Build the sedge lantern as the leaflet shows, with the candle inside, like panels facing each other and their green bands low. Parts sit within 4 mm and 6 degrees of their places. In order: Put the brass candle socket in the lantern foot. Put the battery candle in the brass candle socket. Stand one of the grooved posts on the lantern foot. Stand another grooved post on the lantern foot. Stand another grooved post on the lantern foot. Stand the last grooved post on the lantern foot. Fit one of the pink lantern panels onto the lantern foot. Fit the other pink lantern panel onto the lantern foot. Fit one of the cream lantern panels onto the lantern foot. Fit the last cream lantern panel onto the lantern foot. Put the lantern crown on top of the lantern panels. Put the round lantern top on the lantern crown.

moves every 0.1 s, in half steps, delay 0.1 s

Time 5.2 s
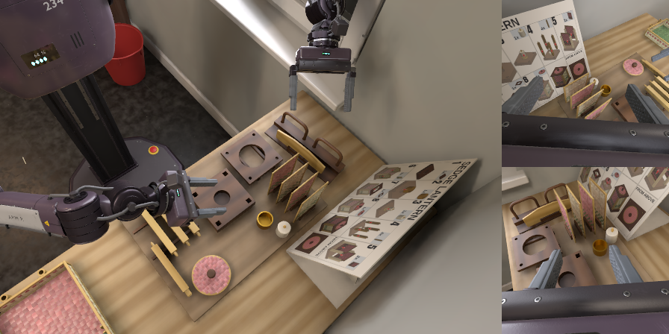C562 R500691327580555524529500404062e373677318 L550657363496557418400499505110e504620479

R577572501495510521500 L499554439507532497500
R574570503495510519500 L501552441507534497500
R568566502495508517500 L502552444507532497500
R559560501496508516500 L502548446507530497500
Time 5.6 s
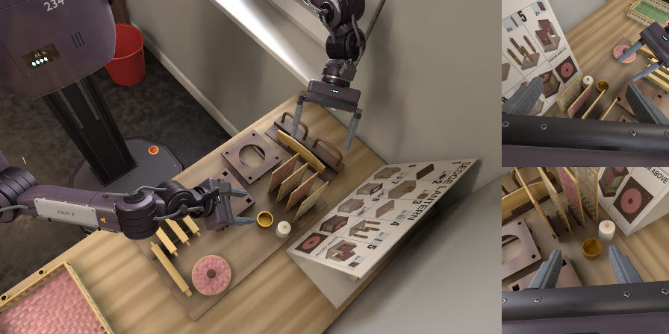C562 R517707327572568517523501403062e392671322 L551670349476561424405500530110e514626458

R540548502497506510500 L498536457507524497500
R520536503 L496522471505516497500
R505518505 L496510489502508498500
hold
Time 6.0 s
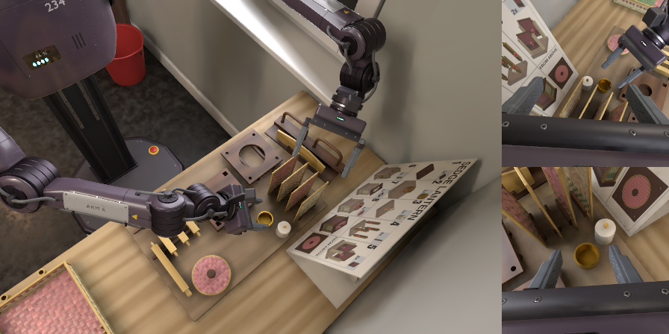C562 R524716327569571514521500402062e399668325 L551676342467564430410500543110e517626443

hold
L498498502
hold
hold
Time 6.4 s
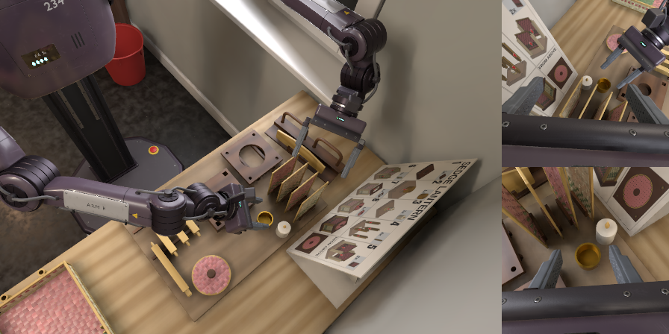C562 R524716328569571514520500402062e399668325 L552676343467564430409500542110e517626442

R496496499 L494496499
L492496501
hold
R496496501
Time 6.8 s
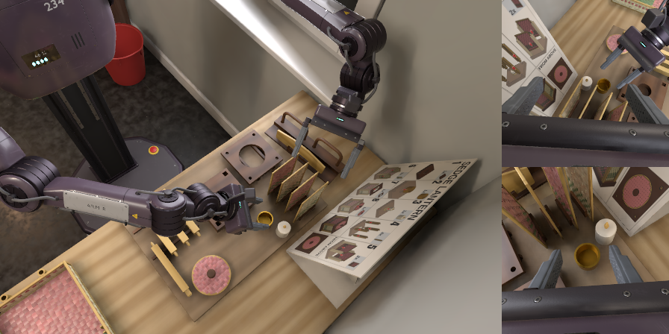C562 R523716328569571514520500402062e399668325 L551676342467564430409500542110e517626443

hold
hold
R502514500
R508530499500500502500
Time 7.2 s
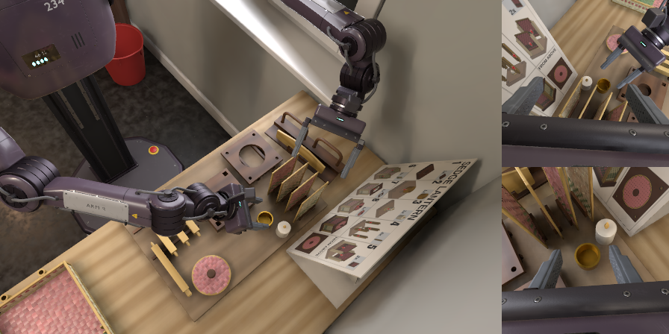C562 R524717327569571514520500402062e399668325 L551676342467564430409500542110e517626443

R510534501
R510532503
R508530503
R506524503
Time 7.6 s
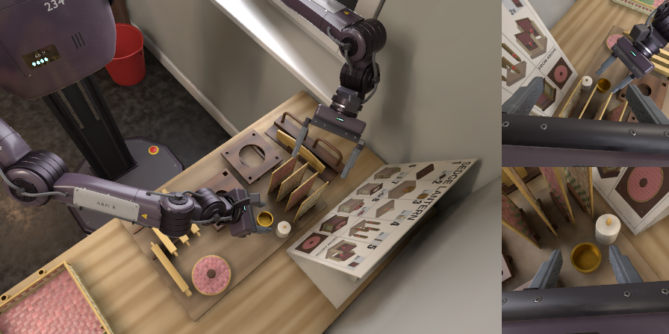C562 R527725328568572514520500402062e404666328 L551676342467564430409500542110e517626443

R502512502
hold
hold
R496496501500500500460
R496498501500500500460
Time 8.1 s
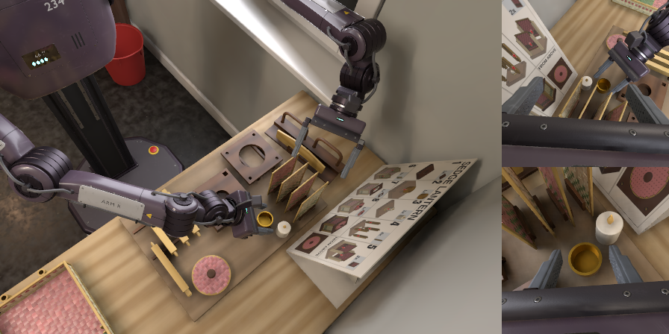C562 R527727328568572514520500402062e405665329 L551676342467564430409500542110e517626443

R496498501500500498460
hold
R496496501500500500460
R496496501500500500490
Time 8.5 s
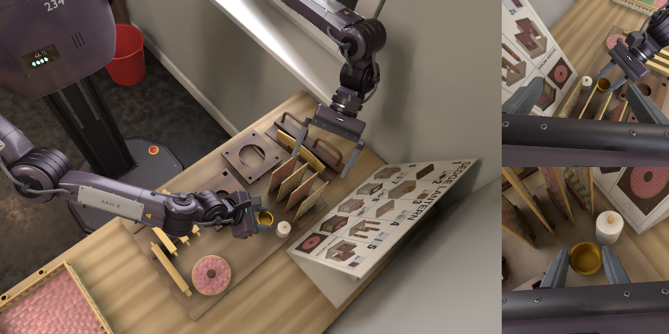C562 R527727328568572514520500402043e405665329 L551676342467564430409500542110e517626443

R496492501500502500490
R491476503500506500490
R485458506500512500500
R470454512500522500500
